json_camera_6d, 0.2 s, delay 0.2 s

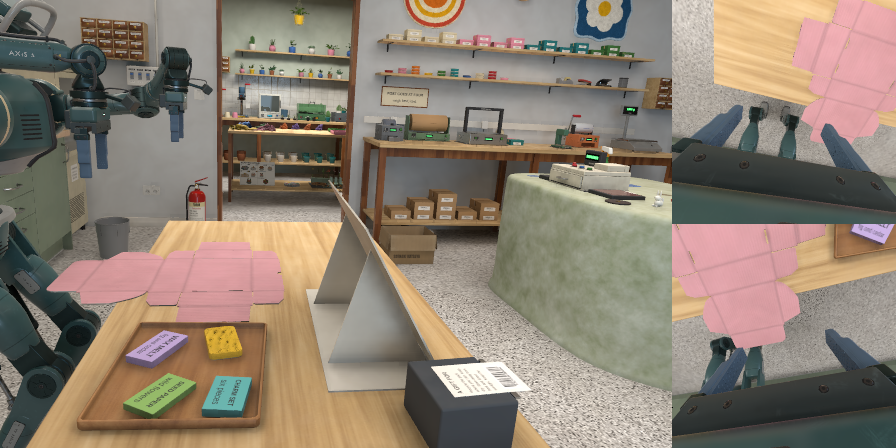R -494 -116 1025, -5 97 25, 18 25 -95, 110. L -451 -251 1426, -5 97 24, 19 25 -95, 110. Base. Camera 1244, 5 -97 -24
{"right": {"position": [-0.494, -0.116, 1.025], "rotation": [0.982, 0.002, 0.187, 0.180, 0.253, -0.951], "gripper": 0.110}, "left": {"position": [-0.451, -0.251, 1.426], "rotation": [0.981, 0.005, 0.192, 0.185, 0.250, -0.950], "gripper": 0.110}, "base": [0.000, 0.000, 0.000]}

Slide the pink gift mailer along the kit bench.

{"right": {"position": [-0.476, -0.100, 1.005], "rotation": [0.995, -0.051, 0.082, 0.093, 0.306, -0.947], "gripper": 0.110}, "left": {"position": [-0.451, -0.251, 1.426], "rotation": [0.981, 0.005, 0.192, 0.185, 0.251, -0.950], "gripper": 0.110}, "base": [0.000, 0.000, 0.000]}
